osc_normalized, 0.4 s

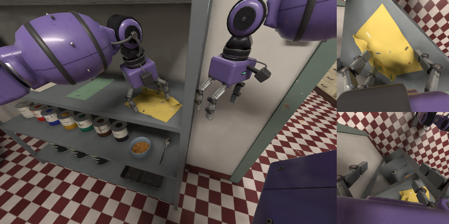R 436 -361 971, 0 0 -100, 0 100 0, 128. L 620 -182 948, 10 -22 -97, -9 97 -23, 115. Camera 214 -41 1231, 68 -38 -62, -48 -87 0

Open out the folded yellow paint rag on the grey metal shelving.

[0.001, 0.002, 0.000, 0.000, 0.000, 0.001, -1.00, -0.130, 0.001, 0.100, -0.219, -0.022, 0.230, 0.15]
